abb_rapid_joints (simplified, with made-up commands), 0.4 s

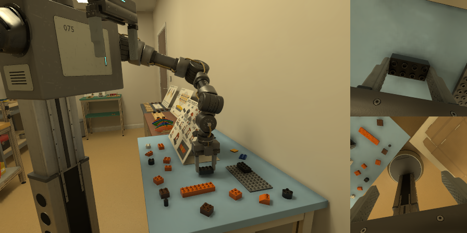R joints 142 21 -109 131 -58 37 -158, 363 -132 486, 0 0 -100, 0 -100 0, 110. L joints 71 26 -110 86 -60 -15 -89, 487 219 30, 0 0 -100, 85 53 0, 63. Torso joints 924. Camera 657 -508 439, -38 90 -23, 93 38 -3
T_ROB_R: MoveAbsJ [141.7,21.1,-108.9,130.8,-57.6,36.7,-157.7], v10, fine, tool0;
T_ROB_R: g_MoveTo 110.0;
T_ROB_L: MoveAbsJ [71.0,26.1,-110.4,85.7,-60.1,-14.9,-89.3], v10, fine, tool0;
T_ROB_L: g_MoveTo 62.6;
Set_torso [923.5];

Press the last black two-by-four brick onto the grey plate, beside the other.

T_ROB_R: MoveAbsJ [141.7,21.1,-109.0,130.7,-57.6,36.7,-157.8], v10, fine, tool0;
T_ROB_L: MoveAbsJ [76.8,29.1,-104.2,92.7,-69.9,-12.4,-67.1], v200, fine, tool0;
T_ROB_L: g_MoveTo 51.6;
